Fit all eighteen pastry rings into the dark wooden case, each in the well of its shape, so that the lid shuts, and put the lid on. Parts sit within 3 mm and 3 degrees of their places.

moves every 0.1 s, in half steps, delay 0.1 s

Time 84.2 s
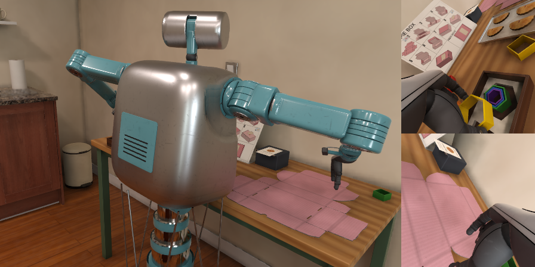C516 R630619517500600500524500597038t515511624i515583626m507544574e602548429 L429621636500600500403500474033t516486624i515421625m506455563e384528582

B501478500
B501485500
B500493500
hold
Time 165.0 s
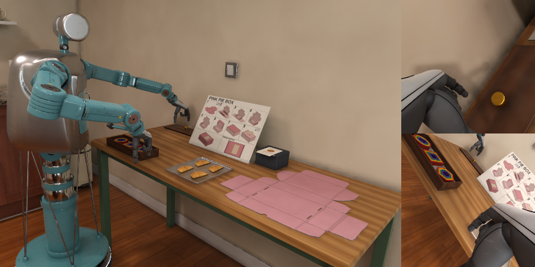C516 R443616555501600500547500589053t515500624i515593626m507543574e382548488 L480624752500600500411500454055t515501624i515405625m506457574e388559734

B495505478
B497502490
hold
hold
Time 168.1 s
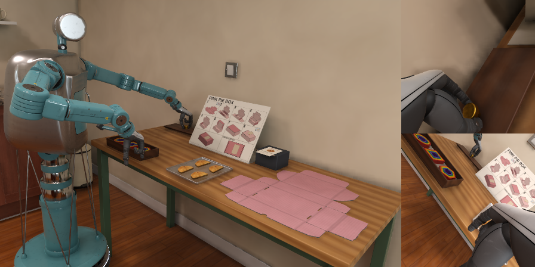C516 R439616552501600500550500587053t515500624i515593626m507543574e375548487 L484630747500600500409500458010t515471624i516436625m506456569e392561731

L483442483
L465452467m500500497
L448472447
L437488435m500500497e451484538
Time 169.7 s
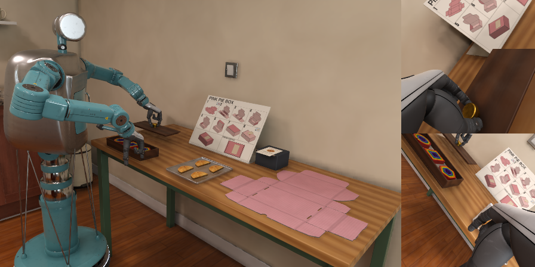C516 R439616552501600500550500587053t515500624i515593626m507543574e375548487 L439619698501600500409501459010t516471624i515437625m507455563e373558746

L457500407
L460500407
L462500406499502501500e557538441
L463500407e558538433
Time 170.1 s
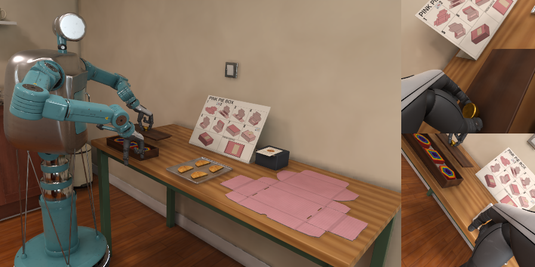C516 R439616552501600500550500587053t515500624i515593626m507543574e375548487 L429619678500600500409500459010t516471624i515437625m507455563e382566737

L464500411500502500500e554538428
L467500417e546538425
L470500427e537532430
L474500440e533518438
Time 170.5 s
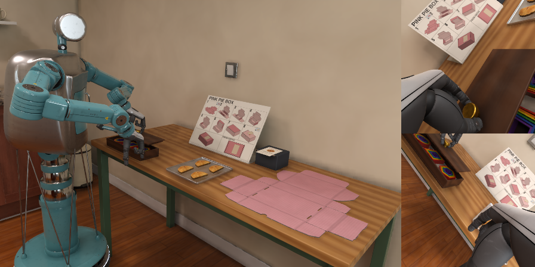C516 R439616552501600500550500587053t515500624i515593626m507543574e375548487 L422619660501600500408501460010t516471624i515437625m507455563e393574723

L480498453e538492453
L486498467e538474464
L494498481e524478479
hold
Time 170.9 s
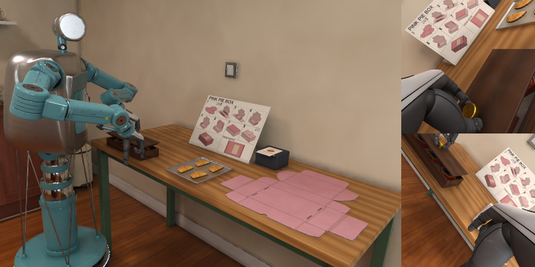C516 R439616552501600500550500587053t515500624i515593626m507543574e375548487 L417619649501600500408501460010t516471624i515437625m507455563e401573711

hold
hold
L500498500499502501500
L497502500497504505500e501490507
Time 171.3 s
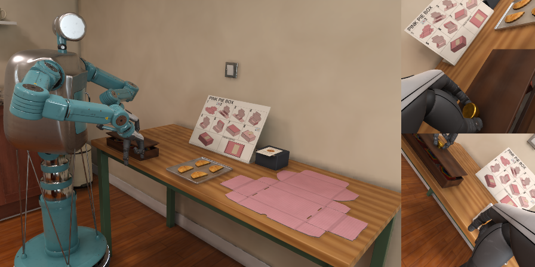C516 R439616552501600500550500587053t515500624i515593626m507543574e375548487 L417619649500600500408500460010t516471624i515437625m507455563e401573711

L497504500497504505500e504486510
L499506501494502505500e502484511
L499506501494502505500e501486513
L497506500495502507500
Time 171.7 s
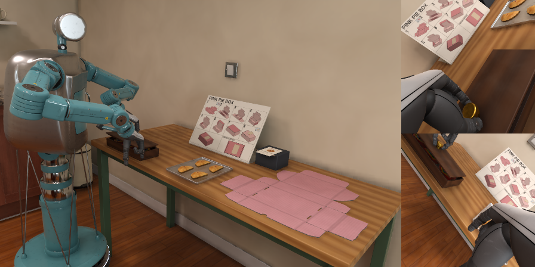C516 R439616552501600500550500587053t515500624i515593626m507543574e375548487 L416621649497600497408496462010t516471624i515437625m507455563e402571713

L497506500497502505500
L499508501
L500508500
L501506499
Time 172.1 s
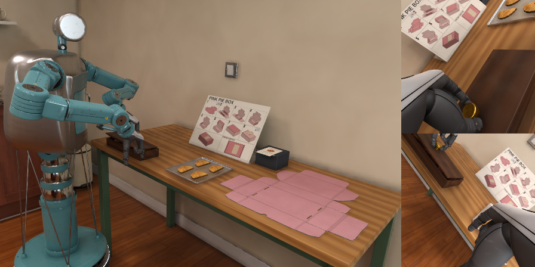C516 R439616552501600500550500587053t515500624i515593626m507543574e375549487 L416623649493600495407492463010t516471624i515437625m507455563e401570715

L502502496
L503500495
L504500496499500499500
hold
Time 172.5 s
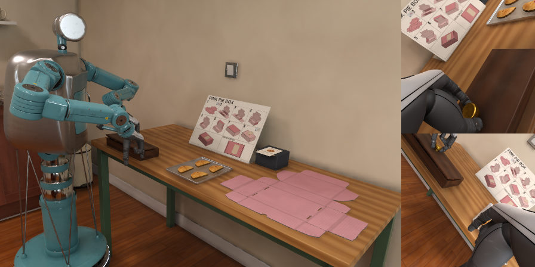C516 R439616552501600500550500587053t515500624i515593626m507543574e375549487 L416623648493600495407492463010t516471624i515437625m507455563e401571714

L501500501499500499500
L504500504
L505500506
L507498505
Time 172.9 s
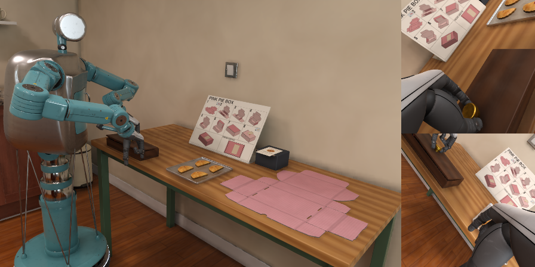C516 R439616552501600500550500587053t515500624i515593626m507543574e375549487 L417624648494600494407492463010t515471624i515437625m507455563e401571715

L505498503501500499500
L501500501502500496500
L500502500503500495500
L499504499506500495500
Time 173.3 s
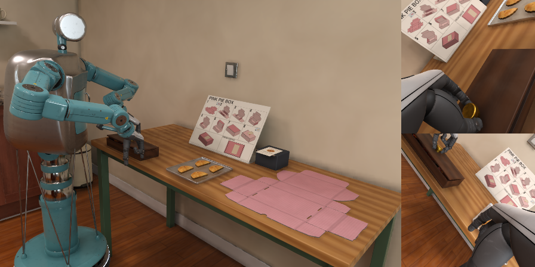C516 R439616552501600500550500587053t515500624i515593626m507543574e375549487 L417624649496600495407494463010t515471624i515437625m507455563e401571715

L499506499506500495500
L499508499
hold
hold
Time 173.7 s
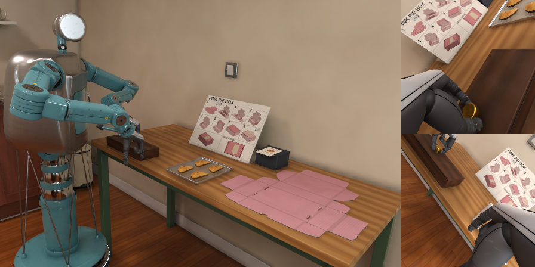C516 R439616552501600500550500587053t515500624i515593626m507543574e375549487 L417625649499600498407498463010t515472624i515437625m507455563e401572713

L500504500t500492498i501507498
Lt500497500i500502500
Lt500501500i500499500
Lt500501500i500498500
Lt500502500i500497500
Lt500502500i500496501
Lt500506500i500492501m500500502
Lt500513500i500484501m500501505
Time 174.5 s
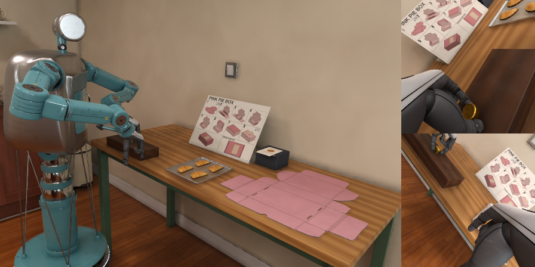C516 R439616552501600500550500587053t515500624i515593626m507543574e375549487 L417625649499600498407498463015t515476624i516435624m507455563e401572713

Li500480501m500500506
Lt500507500i500481500m500500506
Lt500502500i499485500m500500506
hold
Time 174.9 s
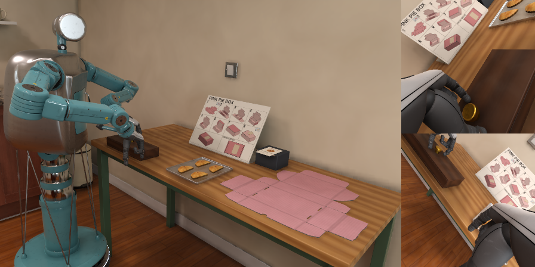C516 R439616552501600500550500587053t515500624i515593626m507543574e375549487 L417625649500600498407499463034t515486624i516418625m507456570e401572713

L499502501
L499490501i500498500
L500474500i500501500m500500501
L501456501i500507500e514468501
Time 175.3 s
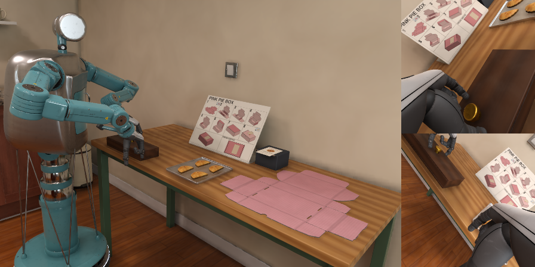C516 R439616552501600500550500587053t515500624i515593626m507543574e375549487 L417624649499600498407498463037t515486624i515411625m507456573e401572713

L504446510i500508500e521440508
L513452536e512420535
L525466564501500501500e486426566
L535476584i500501500e457444584
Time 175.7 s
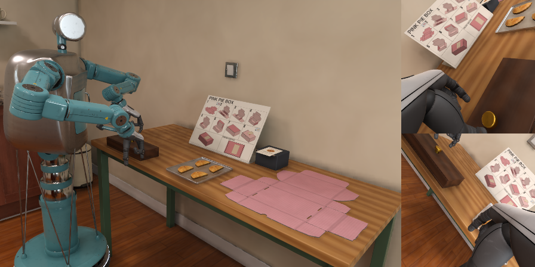C516 R439616552501600500550500587053t515500624i515593626m507543574e375548487 L419614654499600498407498463034t515486624i515419625m507456574e404561716

L538482592e440456586
L538484594501500499500e430466581
L540482596503500497500e425476572
L538482597
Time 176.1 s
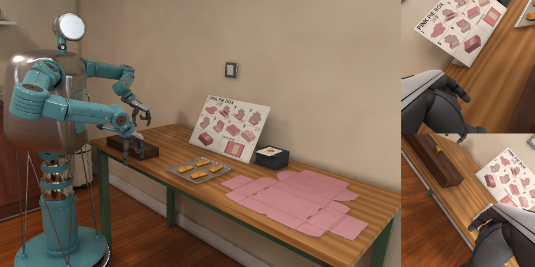C516 R439616552501600500550500587053t515500624i515593626m507543574e375548487 L427610673499600499407499463033t515486624i515420625m507456574e393551734

L534486590501500499500
L521492556
L507496520
hold
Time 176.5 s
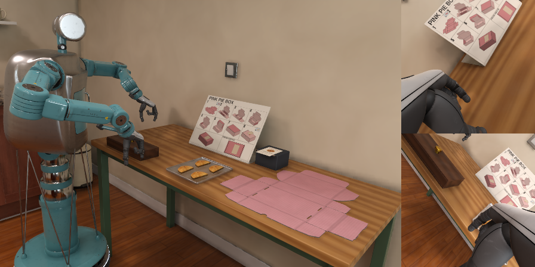C516 R439616552501600500550500587053t515500624i515593626m507543574e375548487 L433608688500600500407499464033t515486624i515420625m507456574e379547744

hold
hold
hold
hold
